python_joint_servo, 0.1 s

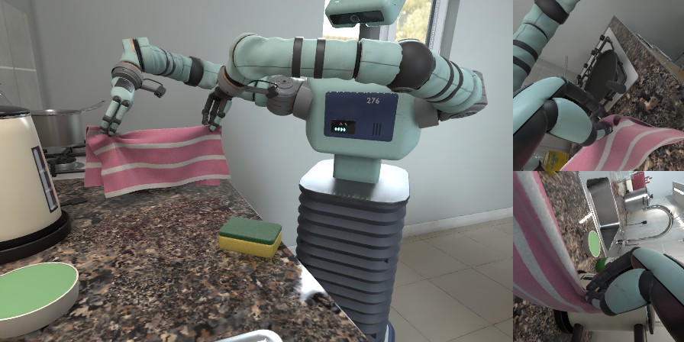R joints 64 99 -48 96 116 -53 -22, 558 -445 165, 36 -28 -89, 71 70 6, 0, tips 14 36 103, 18 47 105, 3 46 105. L joints 115 4 -75 56 -62 60 101, 398 -298 165, 10 -30 -95, 55 81 -20, 0, tips 13 -34 103, 17 -46 104, 4 -46 105. Torso joints 222. Camera 1005 99 266, -87 -40 -28, -42 91 2
right.servo_j([1.116, 1.735, -0.841, 1.681, 2.025, -0.931, -0.391])
right.gripper.move(0.000)
right.move_thumb(0.014, 0.036, 0.103)
right.move_index(0.018, 0.047, 0.105)
right.move_middle(0.003, 0.046, 0.105)
left.servo_j([2.009, 0.061, -1.301, 0.970, -1.078, 1.043, 1.766])
left.gripper.move(0.000)
left.move_thumb(0.013, -0.034, 0.103)
left.move_index(0.017, -0.046, 0.104)
left.move_middle(0.004, -0.046, 0.105)
torso.move(0.222)

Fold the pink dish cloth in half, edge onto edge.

right.servo_j([1.115, 1.736, -0.841, 1.680, 2.028, -0.932, -0.391])
right.move_thumb(0.014, 0.044, 0.100)
right.move_index(0.017, 0.040, 0.102)
right.move_middle(0.003, 0.044, 0.104)
left.servo_j([2.009, 0.062, -1.301, 0.971, -1.078, 1.043, 1.767])
left.gripper.move(0.001)
left.move_thumb(0.013, -0.037, 0.102)
left.move_index(0.017, -0.044, 0.104)
left.move_middle(0.004, -0.045, 0.104)
